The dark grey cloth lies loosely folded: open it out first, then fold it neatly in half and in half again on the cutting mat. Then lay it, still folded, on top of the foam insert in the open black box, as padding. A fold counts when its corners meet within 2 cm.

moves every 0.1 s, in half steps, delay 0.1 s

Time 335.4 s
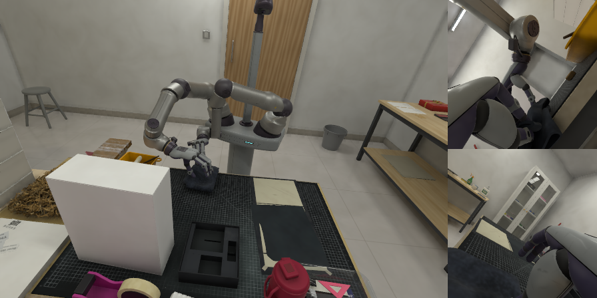C530 R485647447549585483581448473075t517506637i527597638m506597638r484598634 L479659482519557420523577560001t516462638i523445638m505445639r488447634

R500500492 L503502500
R500500494
L500502500
hold
hold
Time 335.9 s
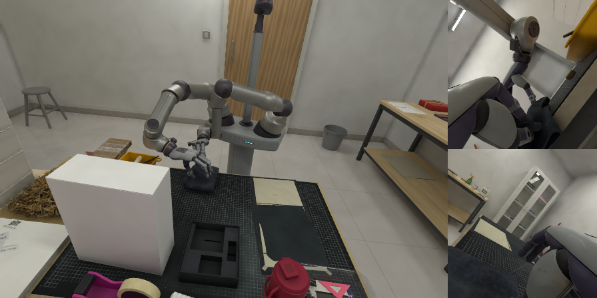C530 R485648445549585483581448473075t517506637i527597638m505597638r484598634 L480660482519557420523577560001t516462638i523445638m506445639r488447634

R500502500501500499500 L500490500499500499500
R499506499 L499480499
R499508499 L499476499
R501510499 L500476500
R501508499 L500480500
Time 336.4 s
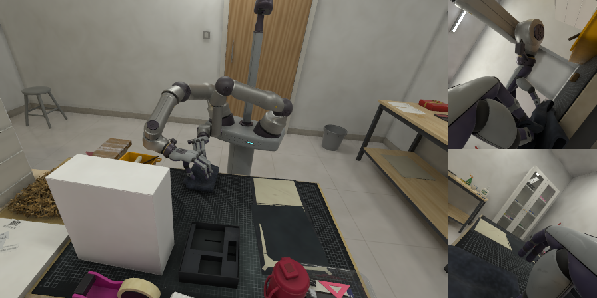C530 R485649445550585483581448472075t517506637i527597638m505597638r484598634 L480656481520556420524577560001t516462638i523445638m506445639r488447634

R500508497 L501482499
R499506496 L501488496
R499504493t499500500 L501494496
R499502490 L501496496
R500500489 L501498496
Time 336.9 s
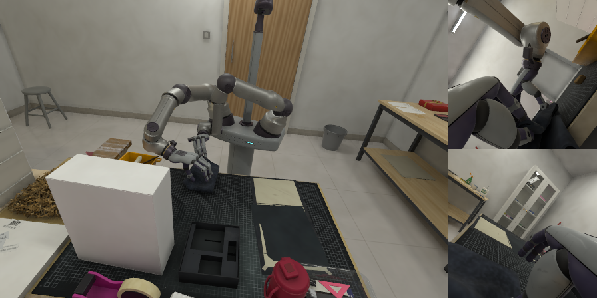C530 R485650444549585483581448472074t517506637i527597638m505597638r484598634 L480652481520556420524577560001t516462638i523445638m505445639r488447634

R501500490t499499499 L501500496
R500500492 L501500496
R500500494 L501500496
Rt499499500
hold
